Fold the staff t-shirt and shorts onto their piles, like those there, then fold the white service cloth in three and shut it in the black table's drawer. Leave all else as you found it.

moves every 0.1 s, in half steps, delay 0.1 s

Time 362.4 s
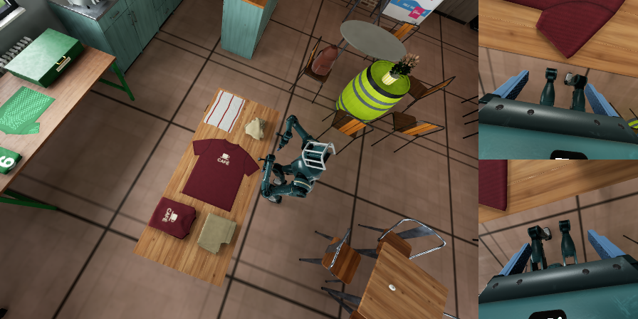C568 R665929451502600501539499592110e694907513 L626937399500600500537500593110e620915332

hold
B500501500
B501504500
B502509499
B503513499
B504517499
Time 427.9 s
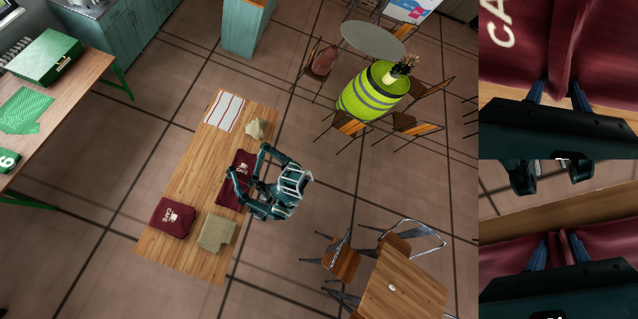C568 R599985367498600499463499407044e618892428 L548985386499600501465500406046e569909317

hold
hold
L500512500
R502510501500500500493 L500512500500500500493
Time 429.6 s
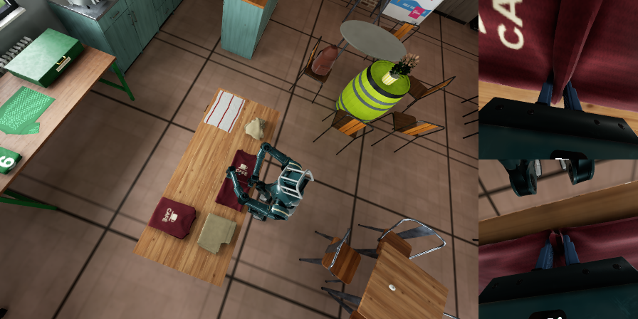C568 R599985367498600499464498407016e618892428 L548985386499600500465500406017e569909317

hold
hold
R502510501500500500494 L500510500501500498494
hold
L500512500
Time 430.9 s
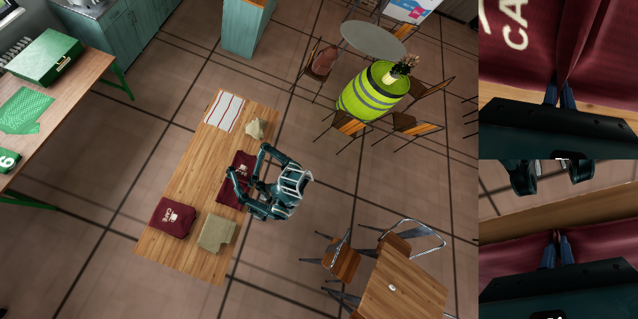C568 R600985367498600499464499407009e618892428 L547985386500600500465500406008e569910317

R502510501 L500512500
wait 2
R502500501 L500502500
R502492501 L500492500
R502478501 L500478500
R501462498 L500462500
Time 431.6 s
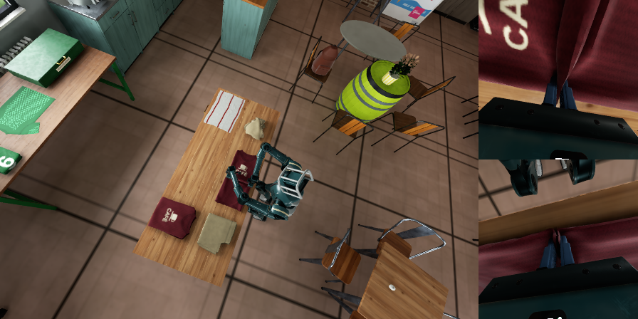C568 R600984367499600500464499407009e618892428 L547984386500600500465500406008e569909317

R500450500 L500450500
R500444500 L500444500
R500442500 L500440500e502462497
R500440500 L500438500
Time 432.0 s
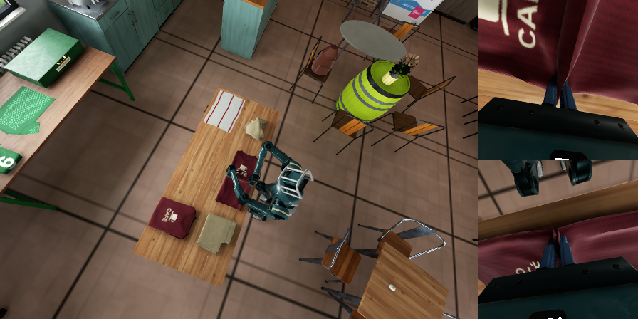C568 R600974367499600500464499407009e621887430 L547974386500600500465500406008e569904315

R502440501 L500438500
R502440501 L500438500
R500440500 L500438500
R498440499 L500440500
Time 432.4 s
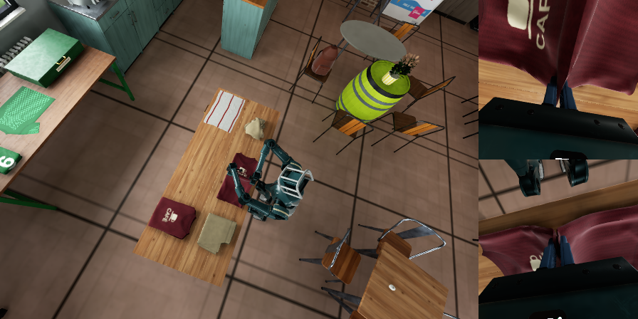C568 R600963367499600499464499407009e625880432 L548962386500600500465500406008e570897314

R498440499 L498442499e508468505
R500442500 L498442499
R500450500 L499448502
R500458500 L501458503
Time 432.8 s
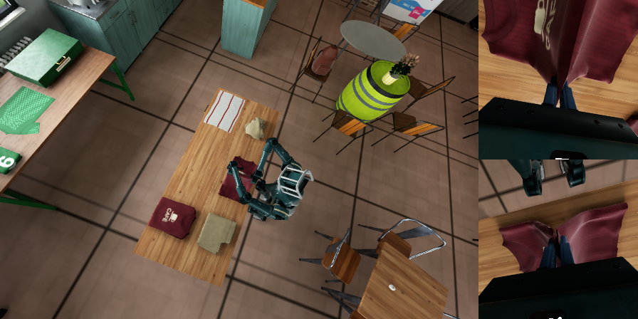C568 R600948367499600500464499407009e629875433 L547947386500600500465500406008e571890314

R500470500 L500470500
R500478500 L500478500
L499488502
R500496500
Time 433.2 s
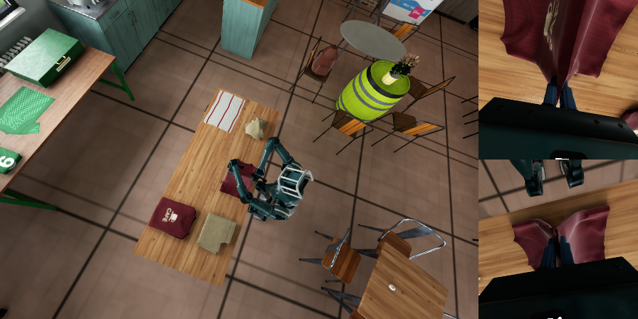C568 R600941367499600500464499407009e631872433 L547940386500600500465500406008e573888315

hold
hold
Re503494499
R500496500 L500496500
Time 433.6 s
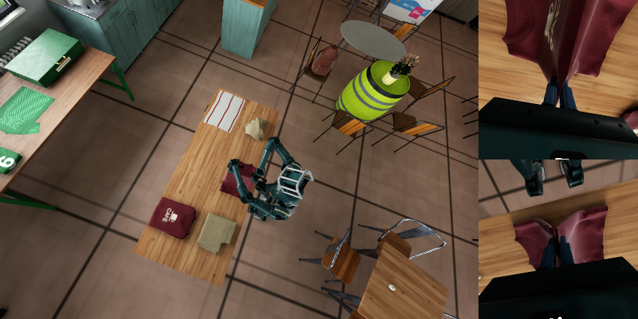C568 R600940367499600499464499407009e631872433 L547939386500600500465500406008e573888315

R500486500e502482501 L501484498e502482501
R500474500e502472501 L500472500e502468501
R500462500e501464503 L500462500e502462501
R500456500e502460501 L500456500e502460501
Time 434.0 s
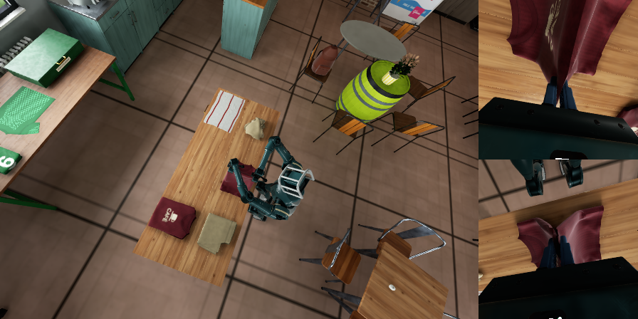C568 R600936367499600499464499407009e631868432 L547935386500600500465500406008e573884315

R500452500e503458502 L500452500e502458501
R501456498e502460501 L500456500e502460501
R500464500e499462502 L500462500e499464502
R500464500e499462502 L500464500e499462502
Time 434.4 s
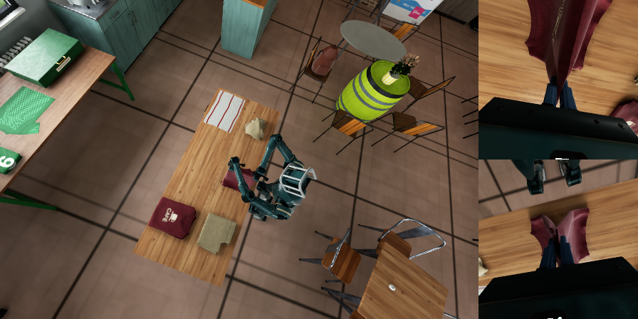C568 R600926367499600499464499407009e632859433 L547925386500600500465500406008e573875315

R500460500e502460501 L500462500e500460500
R500460500e502460501 L500460500e500462500
R500464500e501462503 L500462500e499464502
R500466500e499462502 L500464500e500464500
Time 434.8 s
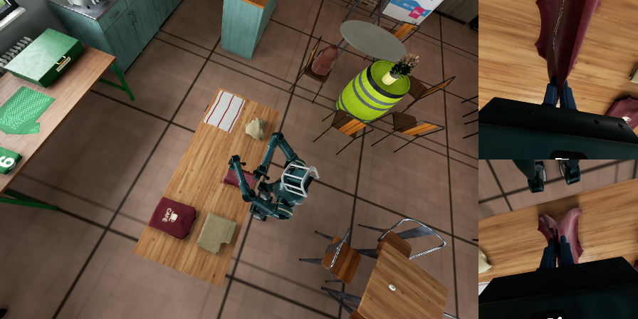C568 R600917367499600499464499407009e632851432 L547917386500600500465500406008e573867315

R500462500e501460503 L500462500e500462500
R501460498e501460503 L500462500e500460500
R501458498e502460501 L500460500e500460500
R500462500e501462503 L500462500e500462500
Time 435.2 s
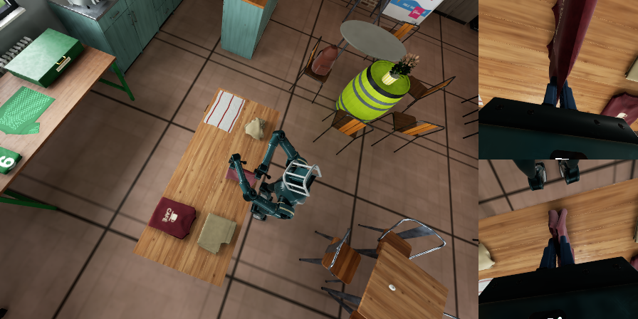C568 R600909367499600499464499407009e632843432 L547909386500600500465500406008e573858315

R500462500e501462503 L500462500e500462500
R500462500e501462503 L500462500e500462500
R500462500e502460501 L500460500e500462500
R500462500e502460501 L500460500e500462500
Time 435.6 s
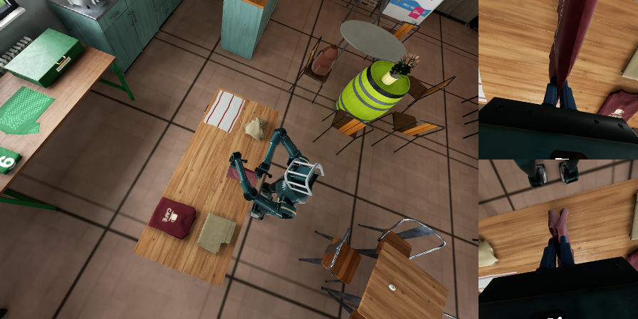C568 R600901367499600499464499407009e632834433 L547900386500600500465500406008e573850315

R500462500e501462503 L500462500e500462500
R500462500e501462503 L500462500e500462500
R500466500e499462502 L500466500e500464500
R500474500e497466501 L500476500e497466501
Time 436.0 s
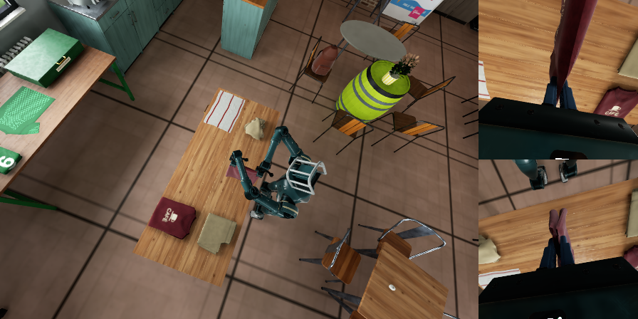C568 R600894367499600499464499407009e632826433 L547893386500600500465500406008e573842315

R501488498e497480501 L498488499e498480499
hold
R500500500
hold
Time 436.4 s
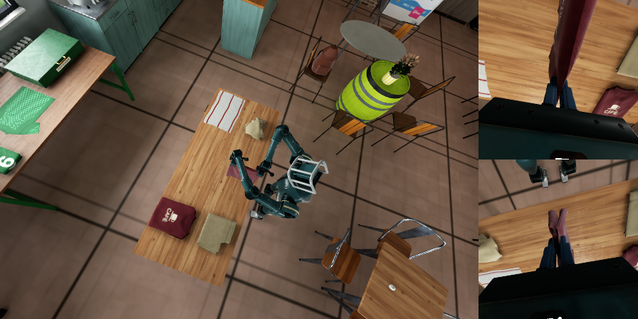C568 R600890367499600500464499407009e631821432 L547890386500600500465500406008e573837315

hold
hold
hold
hold
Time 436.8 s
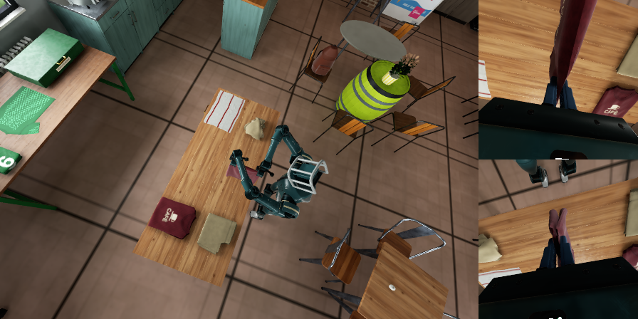C568 R600890367499600500464499407009e631821432 L547890386500600500465500406008e573837315

hold
hold
hold
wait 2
R502498504500496500500 L499498497500496500500
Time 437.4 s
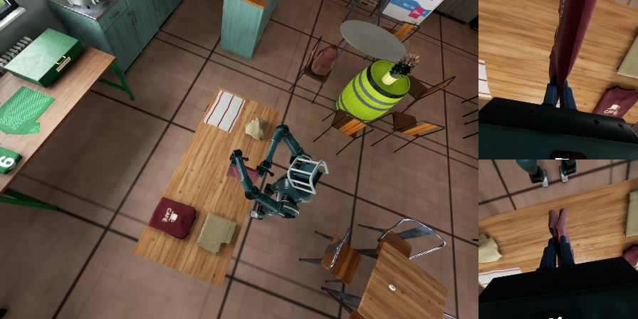C568 R600890367499600500464499407009e631821432 L547890386500600500465500406008e573837315

R504498509500490500500 L497498493500492500500
R503498514502486501500 L496498488503488499500
R504498517503484499500 L496498483503484499500
R505498522503478499500 L496496481504478500500
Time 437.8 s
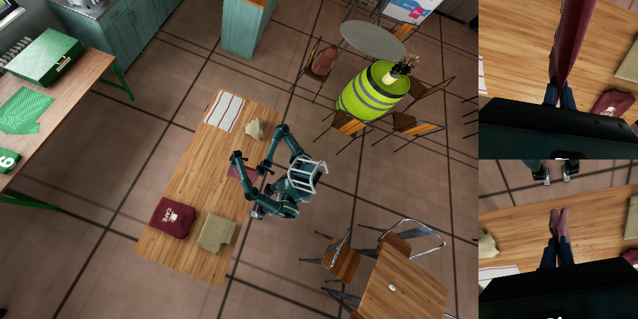C568 R600890369498600500471500404009e632822434 L546889384500600501472501404008e572837313

R504496527504474500500 L495496478504474500500
R503496528504472500500 L496498476504472498500
R503498525506472499500 L496498476504472498500
R500498526506472499500 L496498476504472500500
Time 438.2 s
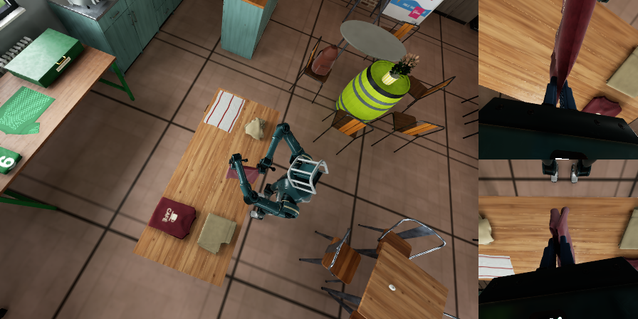C568 R601889375499600502490502401009e634823438 L545889379500600504491504401008e570836307

R500498526507472500500 L497496475504472500500e496486465
R497496527504472500500 L497496475504474500500
R497496527504472500500 L500496474504474500500
R494498527506472502500 L503498476504472500500
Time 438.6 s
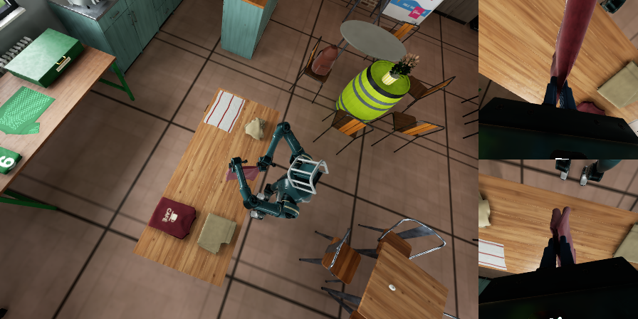C568 R600889381498600506510506401009e636825441 L545888374498600508511508401008e569834299

R492498528506472502500 L503498476504472500500
R492498528504472500500 L503496476504472500500
R490496527503474502500 L506496475504472500500
R488496526505474503500 L508498477504474500500e504486467
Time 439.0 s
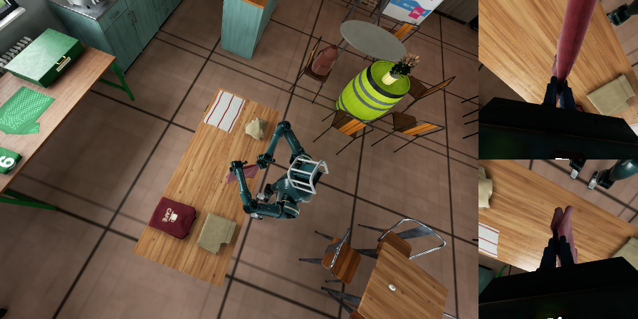C568 R598888387495600509530510405009e638827444 L546888369496599510531511406008e569832291

R487498525506472502500 L507498478504474500500
R487498525504472500500 L507496478503472502500
R484498525503472502500 L510496478503472502500
R482496524504472505500 L511496479503472502500
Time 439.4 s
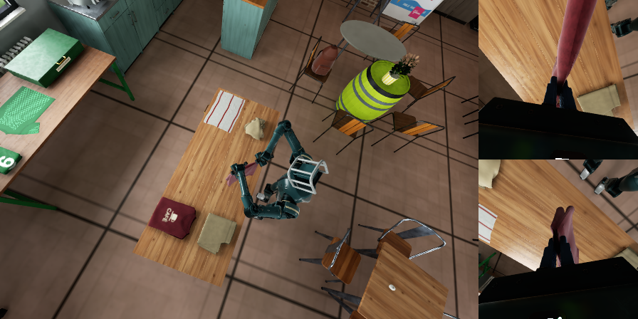C568 R595888392492599511549513414009e640828447 L547887364492599512550515414008e570830285

R483496523505472503500e511502509 L513496480505472503500
R482496521505472503500e511502509 L513496480505474503500
R480496520505474503500e509504508 L513498480503474502500
R479498518503472502500e506506509 L515498484503472502500e511482483
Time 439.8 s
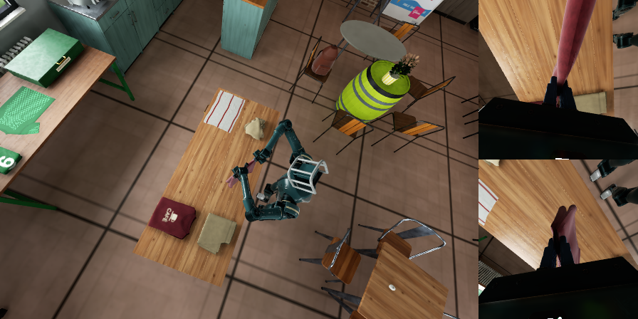C568 R591887397487598512565517426009e642830449 L550887359487598514565519427007e571828278

R478498517502472504500 L515496484502472504500
R476498515502472504500 L515496484502472504500
R476496515504472505500 L518498483502472504500
R475496513504472505500 L519496486502474504500
